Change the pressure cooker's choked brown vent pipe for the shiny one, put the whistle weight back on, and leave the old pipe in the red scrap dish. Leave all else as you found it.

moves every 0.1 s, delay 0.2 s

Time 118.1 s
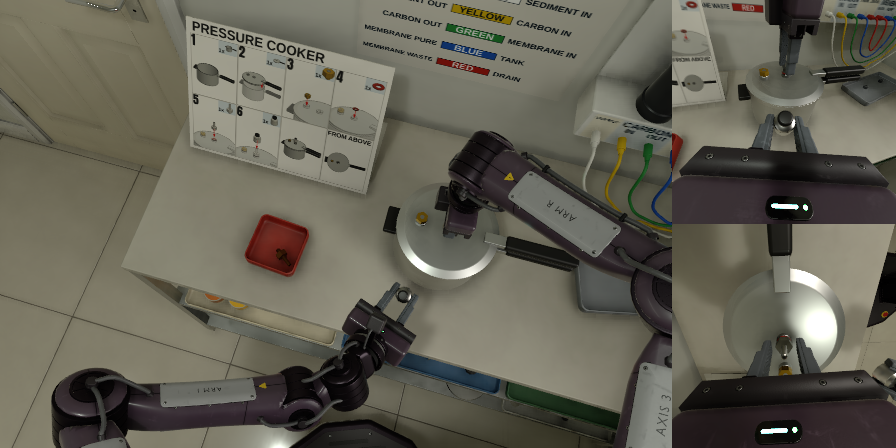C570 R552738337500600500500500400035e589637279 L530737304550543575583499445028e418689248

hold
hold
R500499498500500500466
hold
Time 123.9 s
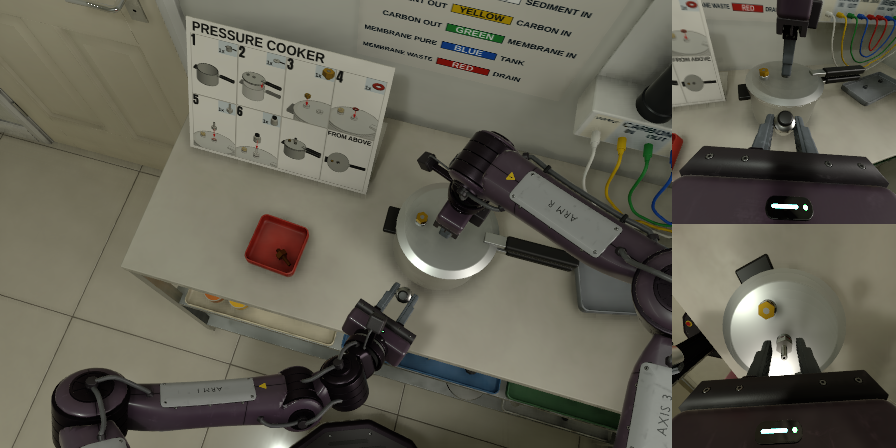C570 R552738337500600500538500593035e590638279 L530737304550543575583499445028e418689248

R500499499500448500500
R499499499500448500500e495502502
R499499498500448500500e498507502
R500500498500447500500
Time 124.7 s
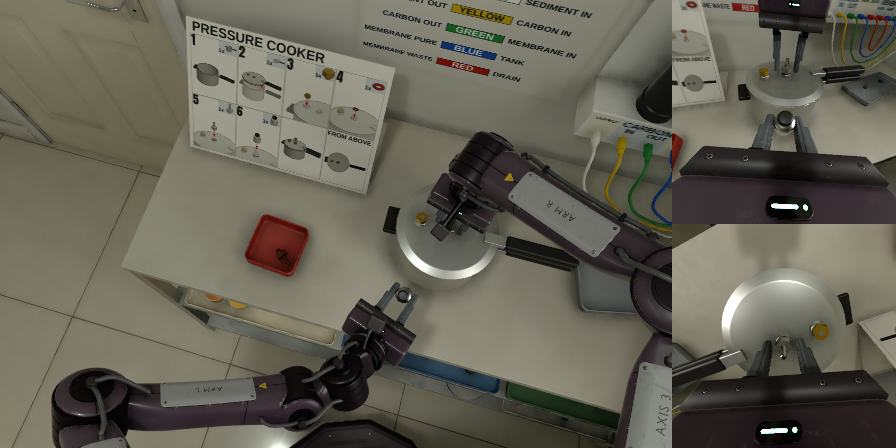C570 R552738337500600500406500534035e590638279 L530737304550543575583499445028e418689248

R500499498500448500500
R500500498500447500500e496500501
R499499499500447500500e497502501
R500499499500448500500e498503501
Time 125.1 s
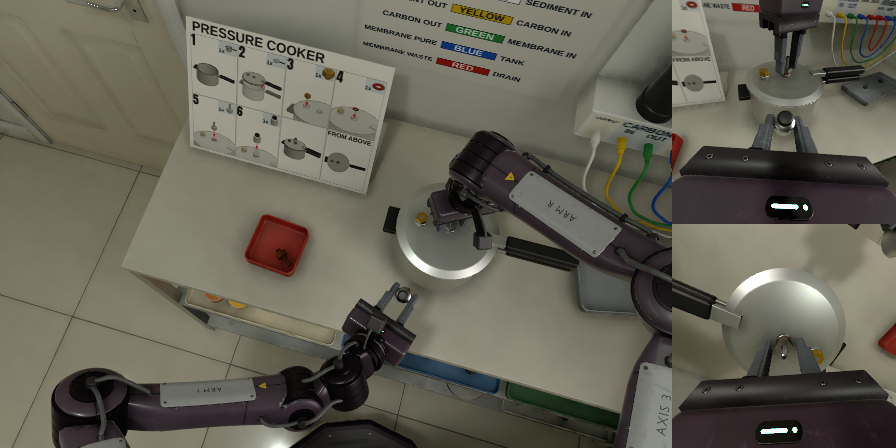C570 R552738337500600500410500456035e590638279 L530737304550543575583499445028e418689248

R500499499500448500500e497501501
R500499498500447500500e497501501
R499499498500447500500e497501501
R499499499500451500500
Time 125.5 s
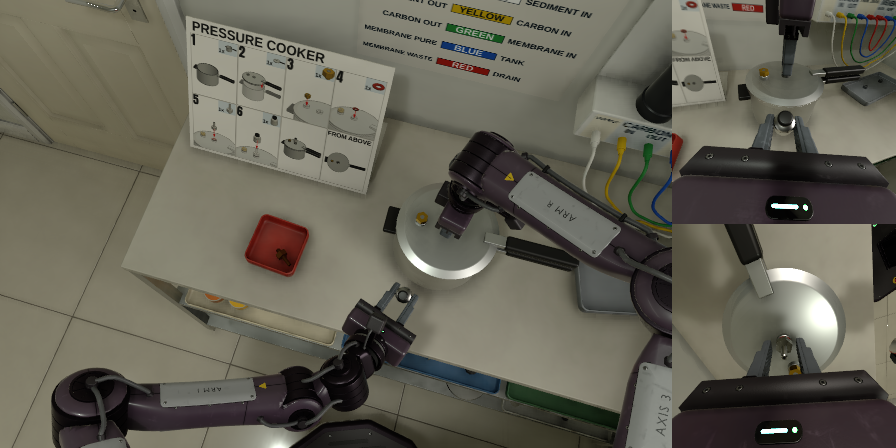C570 R552738337500600500470500405035e590638279 L530737304550543575583499445028e418689248

R500499499500470500500
hold
hold
R500500498500500500466
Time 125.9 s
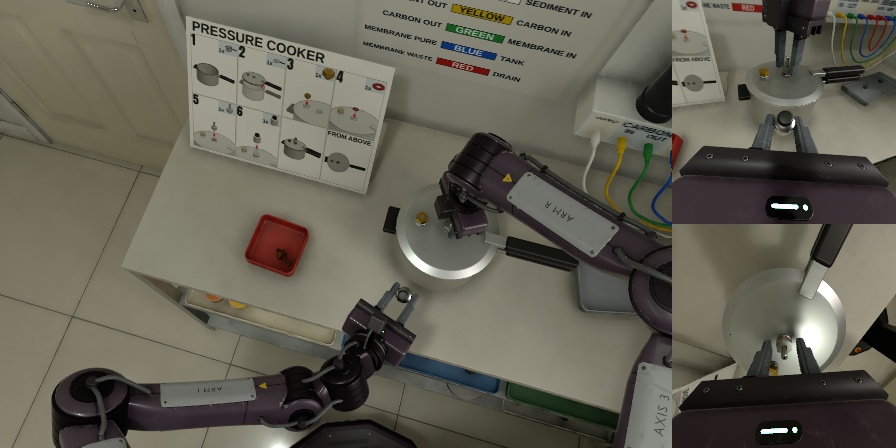C570 R552738337500600500527500404035e589637279 L530737304550543575583499445028e418689248

hold
hold
hold
hold
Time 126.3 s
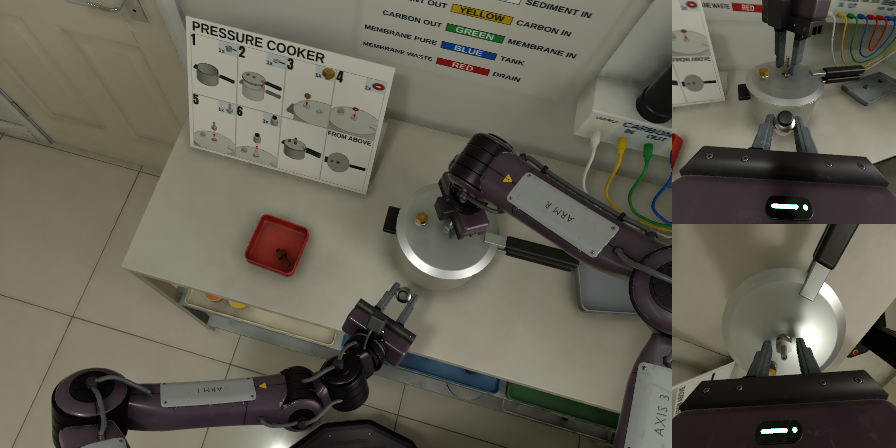C570 R552738337500600500527500404027e589637279 L530737304550543575583499445028e418689248

hold
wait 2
R499499499500522500500
R499499499500543500500
R499499499501549500500
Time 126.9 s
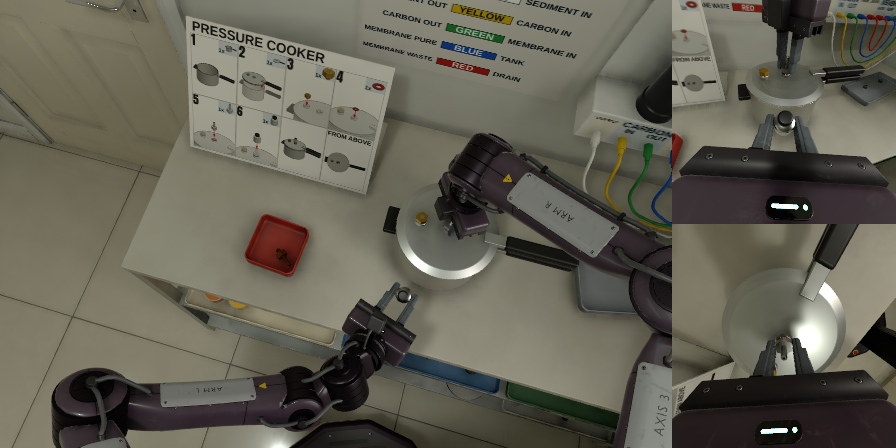C570 R552738337500600500522500403024e589638279 L530737304550543575583499445028e418689248

R499499498500550500500
R499499498500550500500
R500499498500550500500
R500499498500550500500
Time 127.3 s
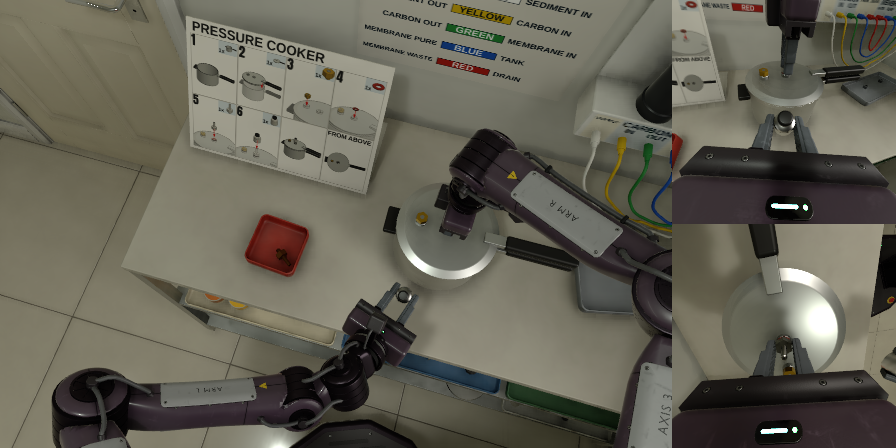C570 R552738337500600500449500414024e592643279 L530737304550543575583499445028e418689248

R500499498500550500500e499507501
R500498498500550500500e497501501
R500498498500550499500
R500498498500550500500e494500502
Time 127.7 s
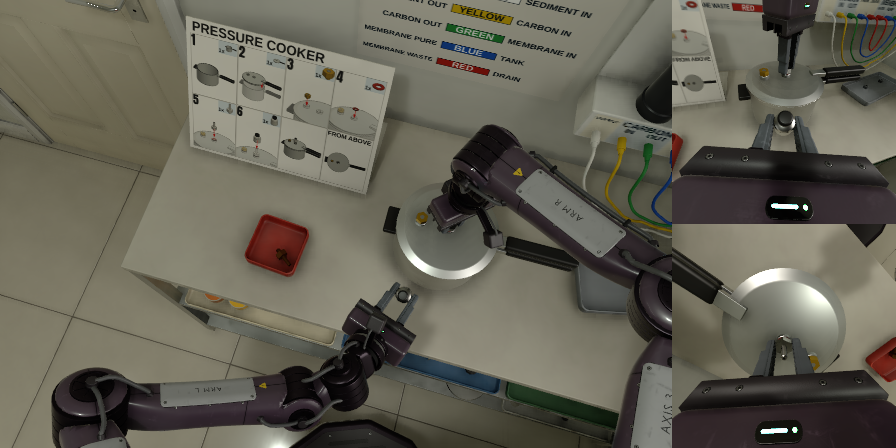C570 R552738337500600500404500473024e593645279 L530737304550543575583499445028e418689248

R500498498500549500500e494497502
R500498498500543500500e493498502
R500498498500537500500
R500498498500530500500
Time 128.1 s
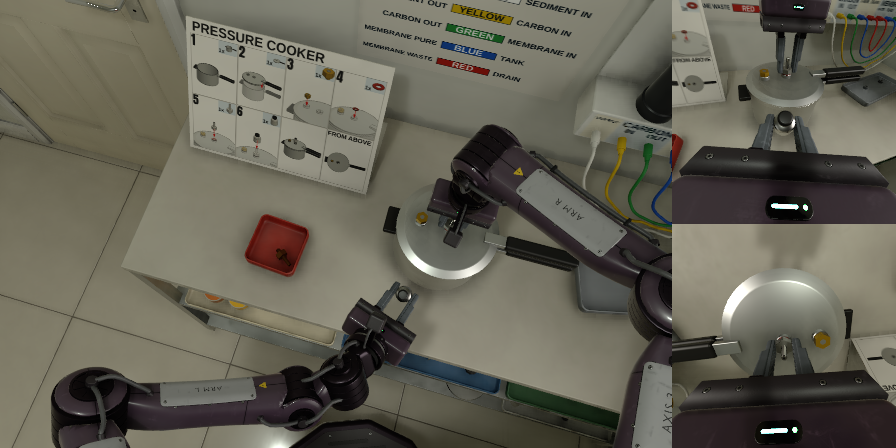C570 R552738337500600500411500546024e593645279 L530737304550543575583499445028e418689248

R500498499500524500500e495499502
R500498499500521500500
R499498499500519500500
R500498499500517499500
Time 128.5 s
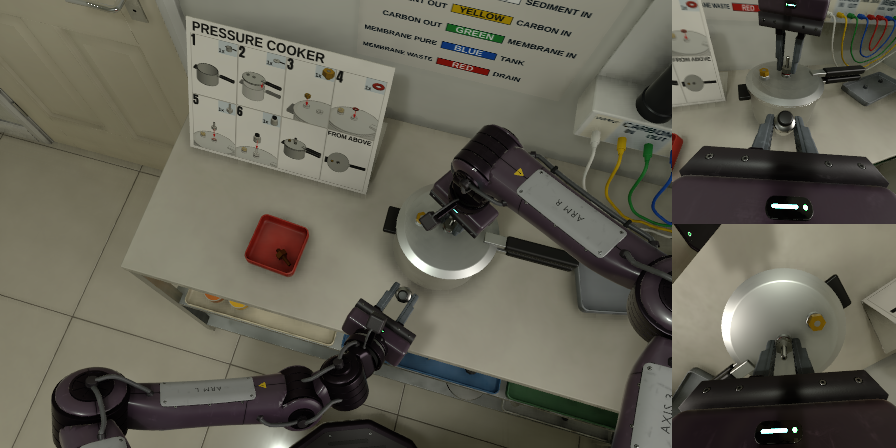C570 R552739337500600500439500579024e593645279 L530736304550543575583499445028e418689248

R500498498500516500500
R500498498500514500500e496497501
R500498498500512500500
R499498499500511500500e494497502
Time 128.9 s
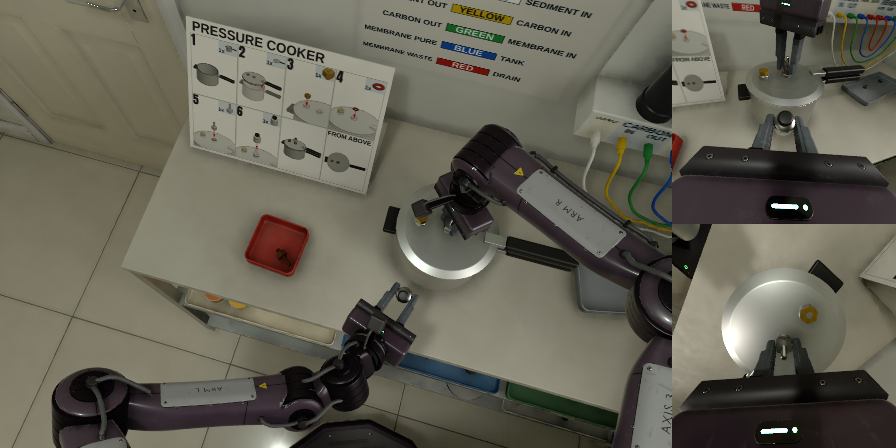C570 R552739337499600500461500592024e593646279 L530737304550543575583499445028e418689248

R500498499500511499500
R500498499500511500500
R500498499500511500500
R500498498500511500500
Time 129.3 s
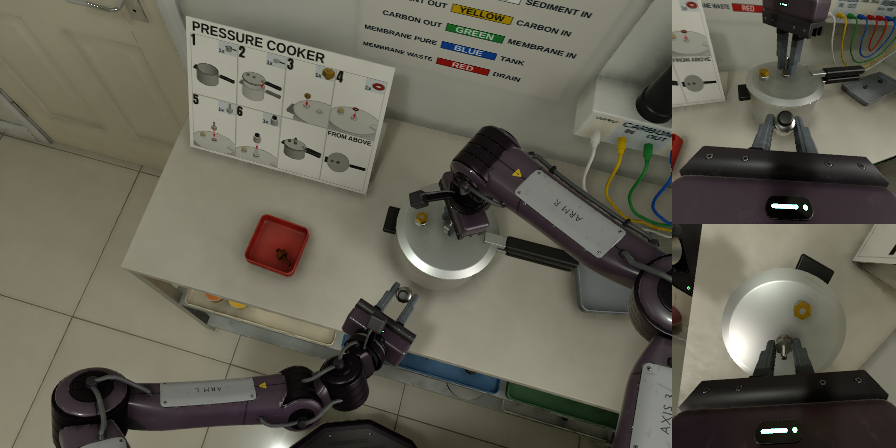C570 R552739337500600500478500597024e593645279 L530737304550543575583500445028e418689248

R500498498500511500500
R500498498500511499500
R500498498500512500500e494499502
R500498498500512500500
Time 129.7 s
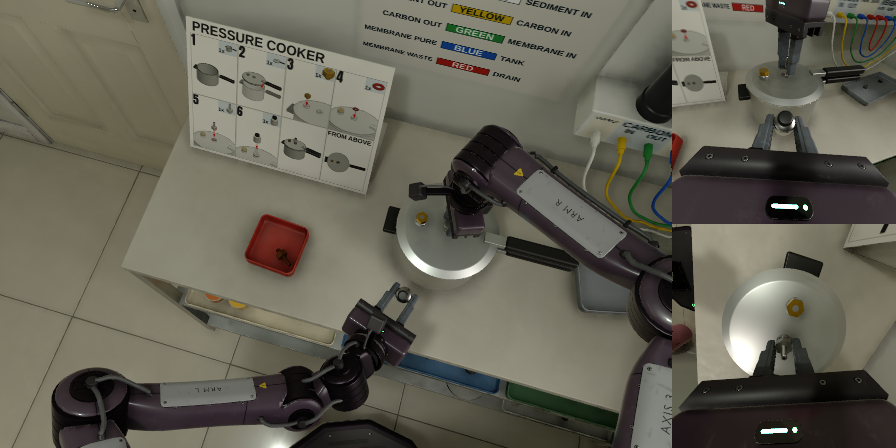C570 R552739337500600500495500600024e593646279 L530737304550543575583499445028e418689248

R500498498500511500500e493496502
R500498498500511500500
R500498498500511499500
R500498498500511500500
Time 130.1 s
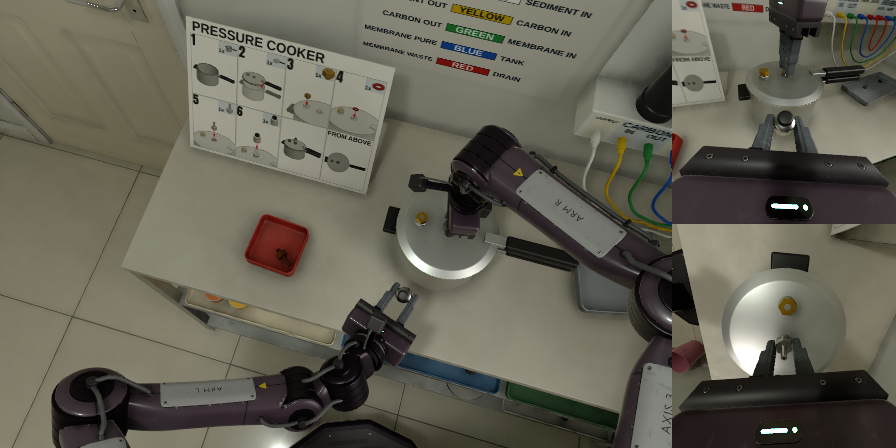C570 R552739337500600500513500599024e593645279 L530737304550543575583499445028e418689248

R500497499500511500500
R500497499500511500500
R499497499500511500500
R499497498500512500500e494497502
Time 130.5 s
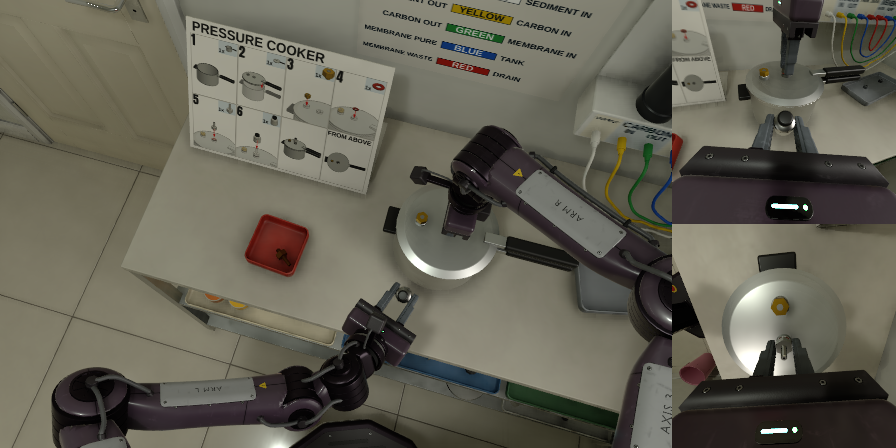C570 R552739337500600500529500596024e593646279 L530737304550543575583499445028e418689248

R499497498500512500500
R499497498500511500500
R499497498500511500500
R499497499500512500500
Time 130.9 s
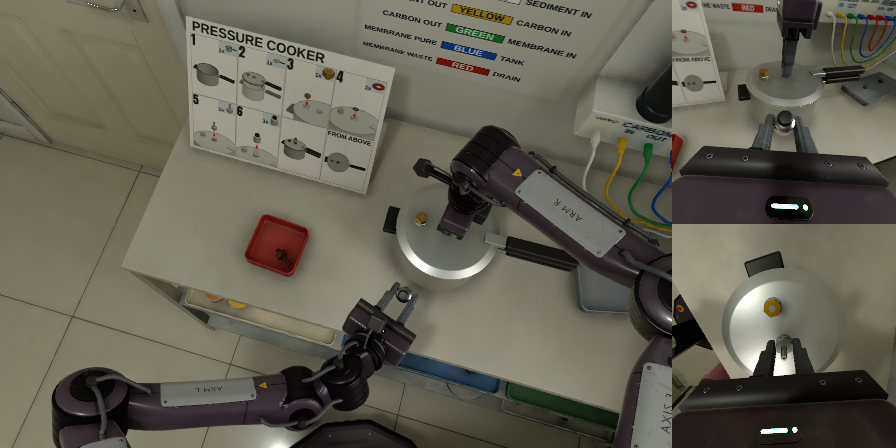C570 R552739337500600500546500589024e593645279 L530737304550543575583499445028e418689248

R499497499500511500500
R499497499500508500500
R499497499500506500500
R499498499500505500500
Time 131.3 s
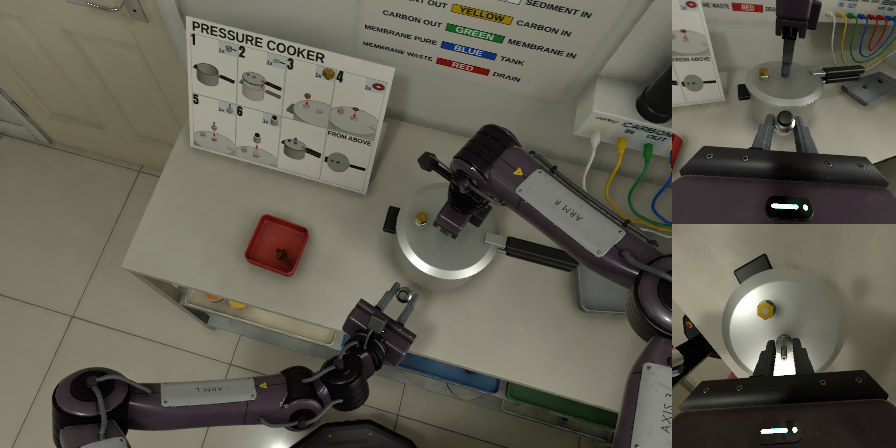C570 R552739337500600500559500581024e593646279 L530737304550543575583499445028e418689248

R499498499500504500500
R499498499501504500500
R499498499501504500500
R499498499500504500500e494498502
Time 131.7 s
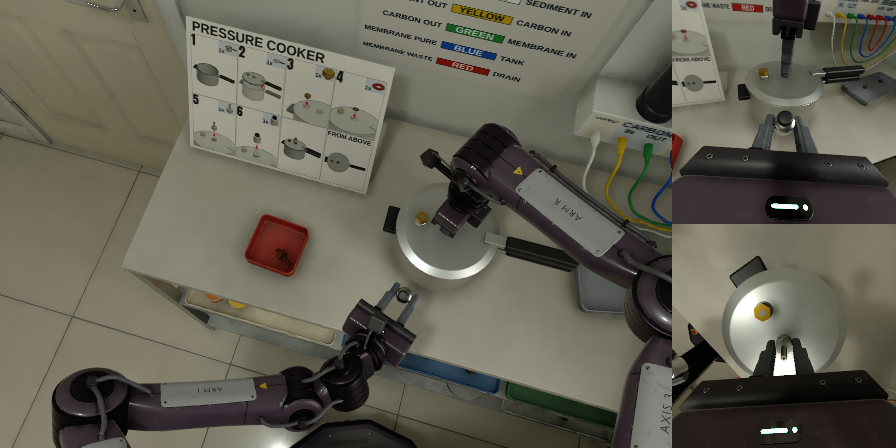C570 R552739337500600500564500577024e593647279 L530737304550543575583500445028e418689248

R500498499500505500500e494496502
R500498498500505500500e497498501
R500498498501504500500e496499501
R500498498500504500500e497500501
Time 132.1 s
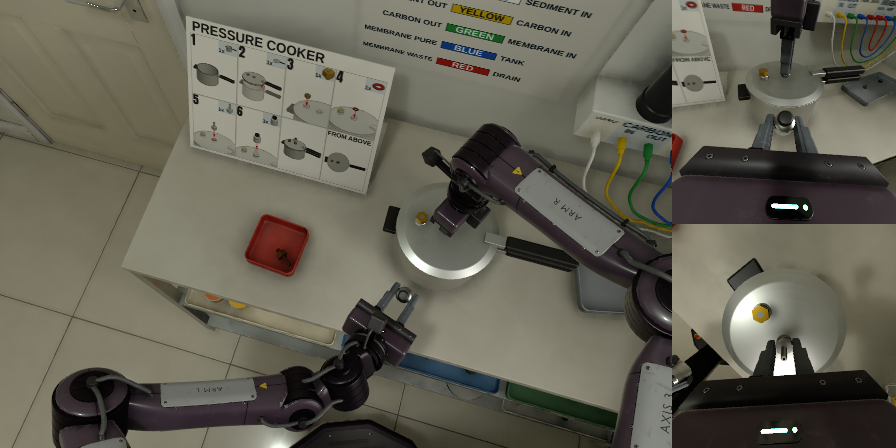C570 R552739337500600500569500573024e592646279 L530737304550543575583499445028e418689248

R500498498500505500500e494500502
R500498498500507499500e494500502
R500498498500510500500
R500498498500512500500
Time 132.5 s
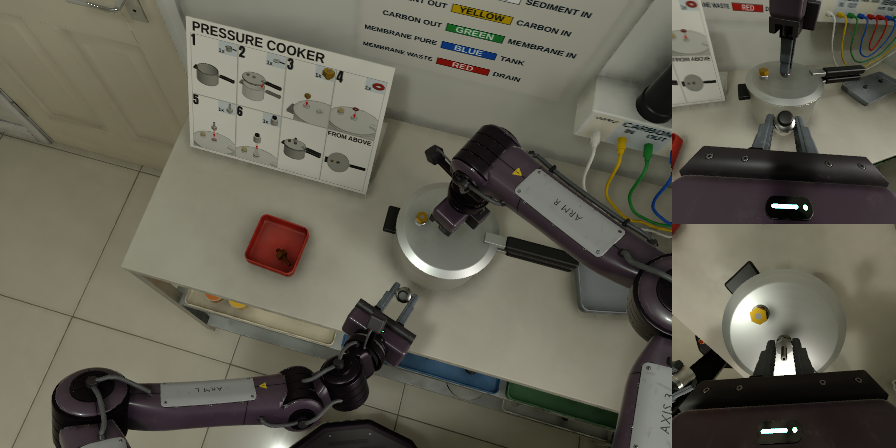C570 R552739337500600500573500568024e592645279 L530737304550543575583499445028e418689248

R500498498500512500500
R500498498500511500500
R500499499500511500500
R500499498500511500500e494498502
